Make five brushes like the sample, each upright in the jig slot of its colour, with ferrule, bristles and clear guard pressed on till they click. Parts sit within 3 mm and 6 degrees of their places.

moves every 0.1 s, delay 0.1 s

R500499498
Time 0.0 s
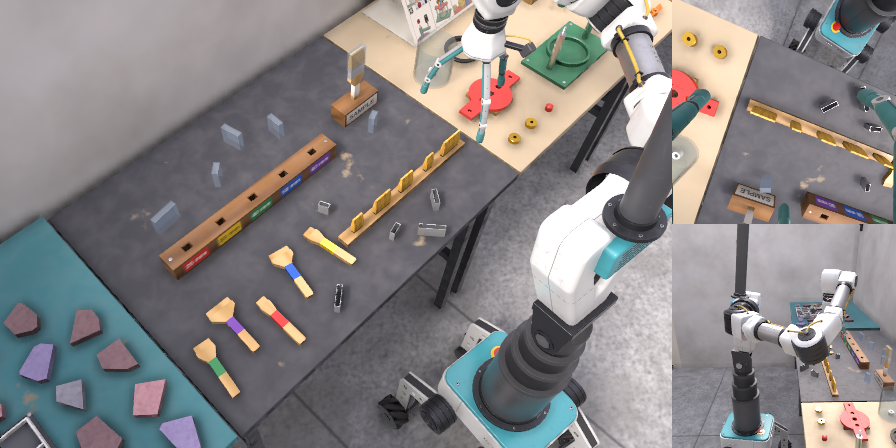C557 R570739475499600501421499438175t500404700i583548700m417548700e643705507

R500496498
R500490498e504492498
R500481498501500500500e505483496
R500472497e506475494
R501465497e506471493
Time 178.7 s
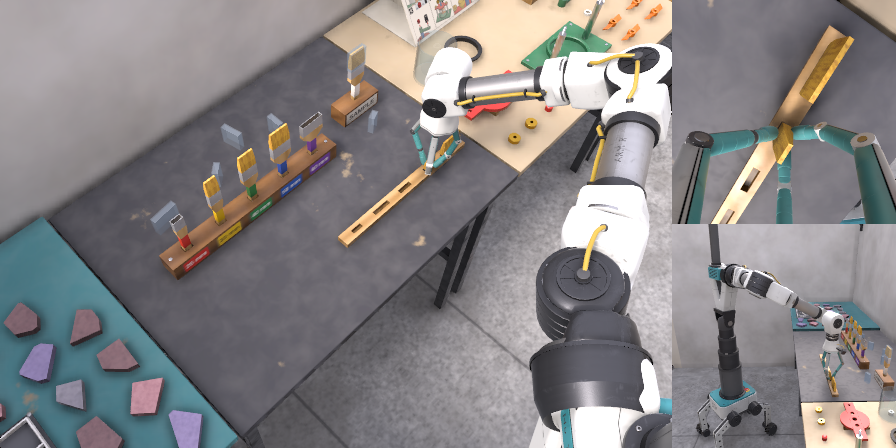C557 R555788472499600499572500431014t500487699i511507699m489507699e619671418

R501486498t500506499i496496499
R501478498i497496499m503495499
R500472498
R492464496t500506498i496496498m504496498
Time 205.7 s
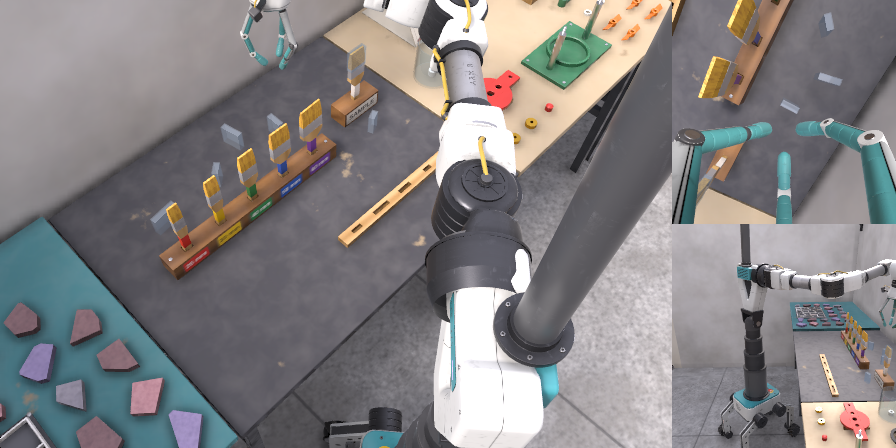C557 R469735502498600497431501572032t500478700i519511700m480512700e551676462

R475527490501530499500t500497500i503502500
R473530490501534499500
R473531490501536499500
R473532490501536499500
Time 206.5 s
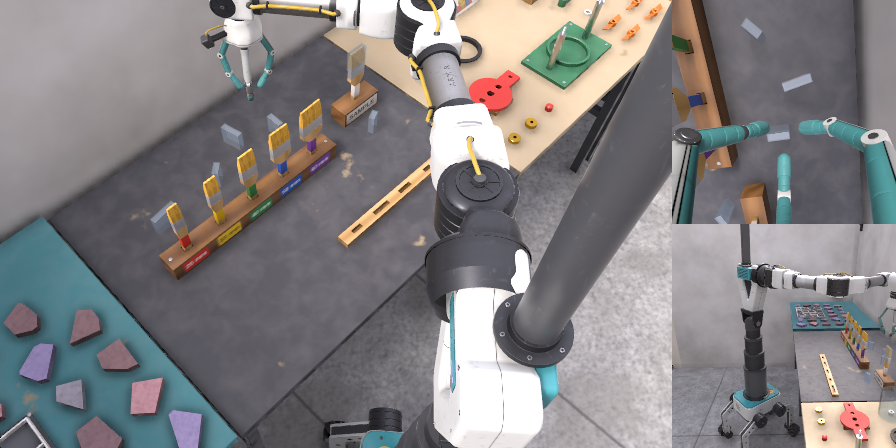C557 R453754497500600499492501600038t500475700i522513700m478513700e538679461

R474535491501536499500
R476536492501535499500e469509492
R481536494501531500500
R486535495501526500500
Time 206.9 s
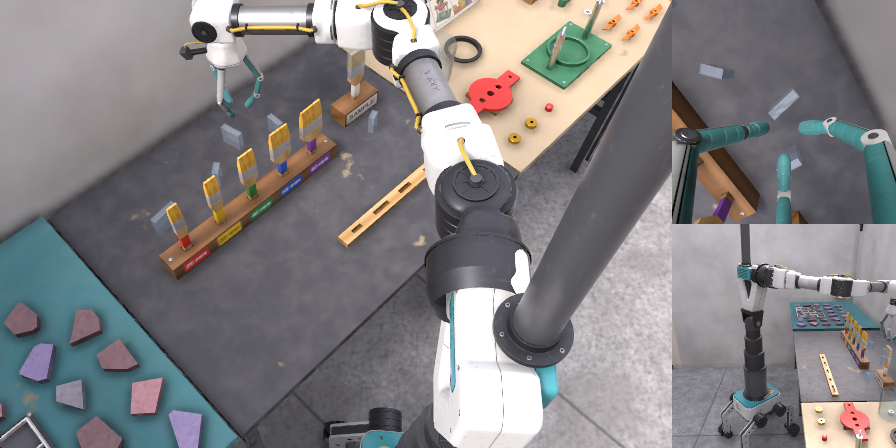C557 R444764494501600499528501596038t500475700i522513700m478513700e528682459

R493525497501517500500
hold
hold
hold
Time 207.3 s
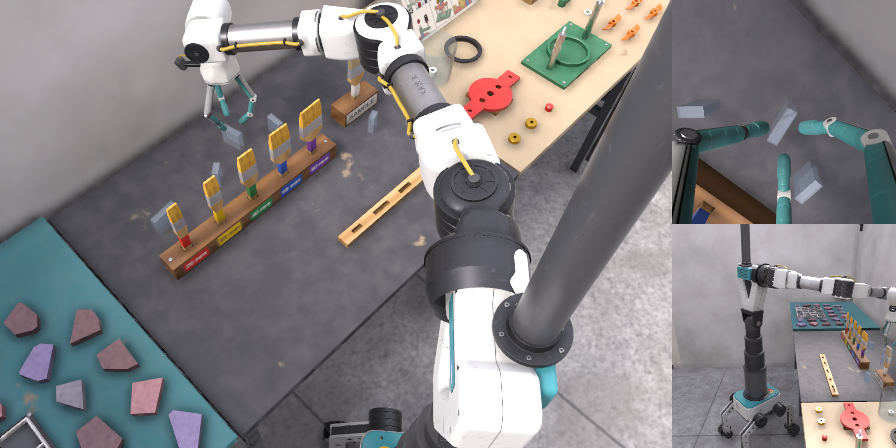C557 R439775493502600499554500584038t500475700i522513700m478513700e523684458

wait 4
R502498499
hold
hold
R501498499
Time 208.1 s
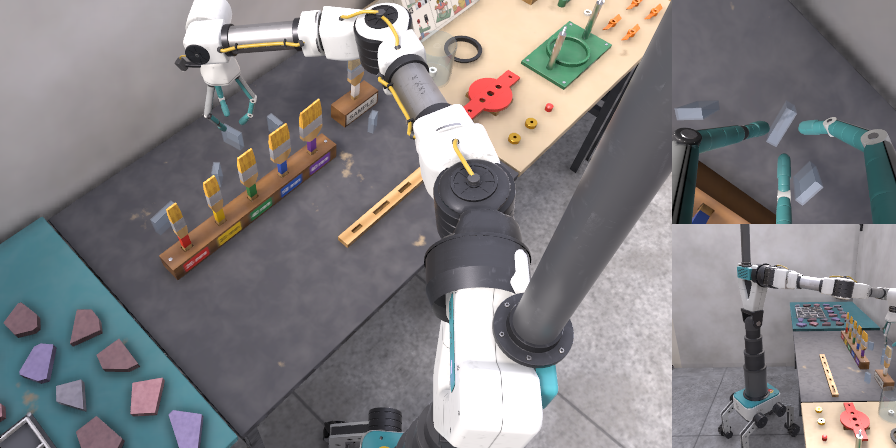C557 R439775493502600499554500584038t500475700i522513700m478513700e523684458

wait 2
R500507498
R499516498
R500522498
R500521498
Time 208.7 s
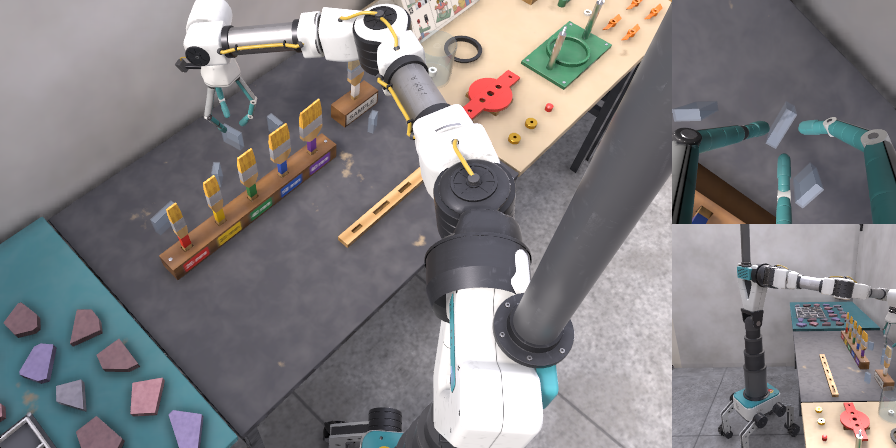C557 R439777493502600499554500584038t500475700i522513700m478513700e522685457

R502517498
R502514498
R502511498
R501509498t500503500i497498500m503498500
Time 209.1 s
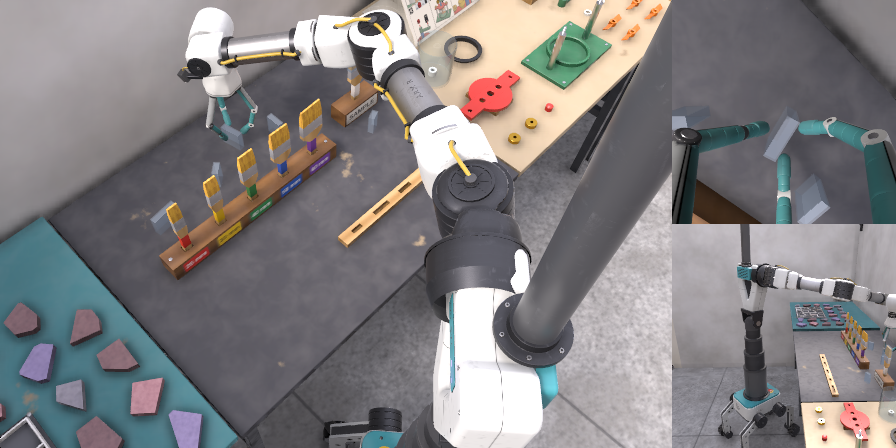C557 R439783493502600499554500584038t500475700i522513700m478513700e521687457

Rt500505500i495497500m505497500
Rt500505500
Rt500505500i495497500m505497500
Rt500505500i495497500m505497500
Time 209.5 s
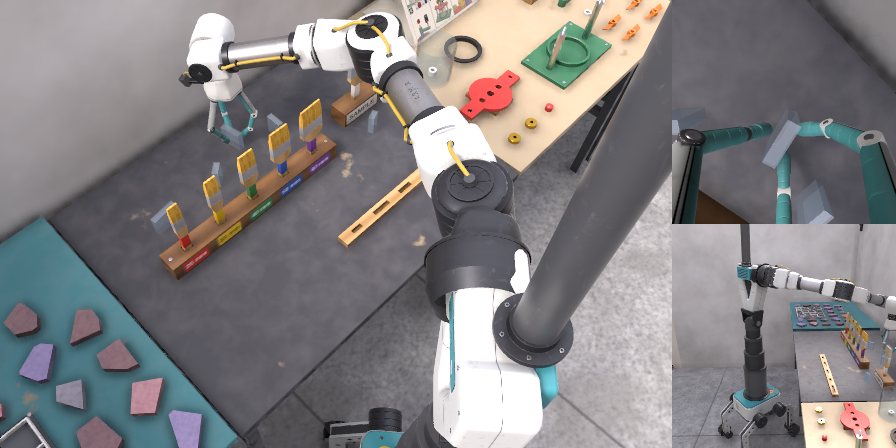C557 R439787493502600499554500584028t500479700i518510700m483510700e520688456

Rt500505500i495497500m505497500
Rt500501500i495497500m505497500
Ri494497499m500499499
Ri494496499
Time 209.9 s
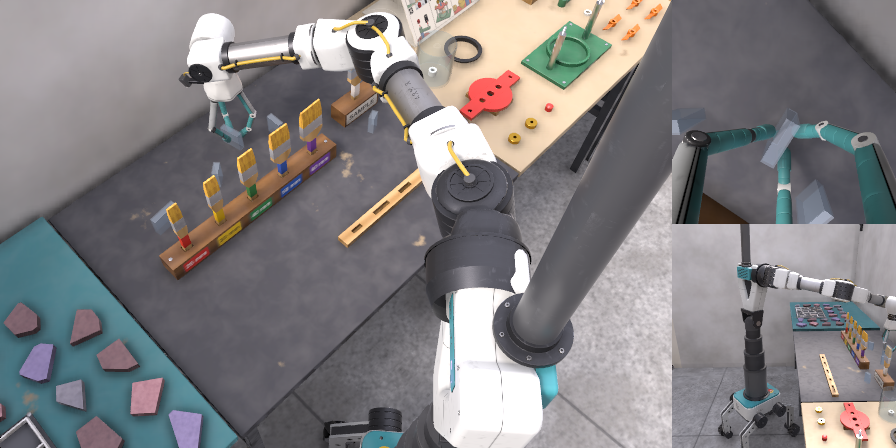C557 R439787493502600499554500584020t500483700i514508700m486508700e520688456

R501497499i494496499
R502495499
R502489498i495496499
R502481497i494495499m500501500
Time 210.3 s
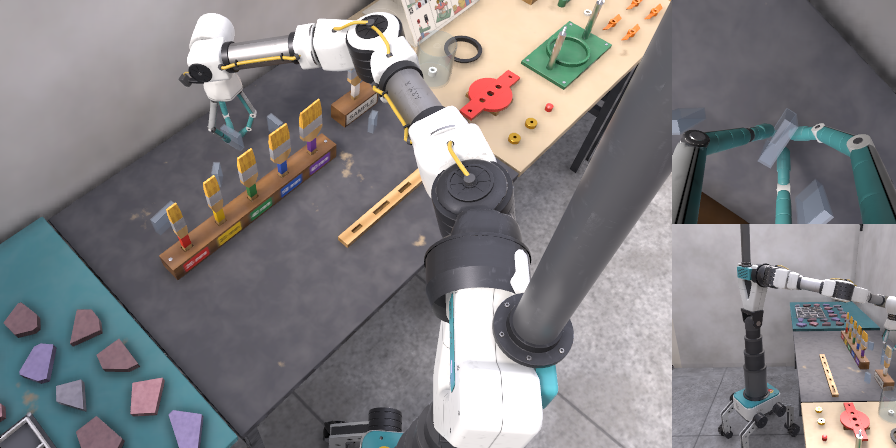C557 R439787493502600499554500584019t500481700i510507700m486508699e520688456

R504469495500496500500
R507459492500491500500i494495499
R512451486500482500500t500505499i496496498m502499500
R517447479499474500500t500509498i491493496m507496498
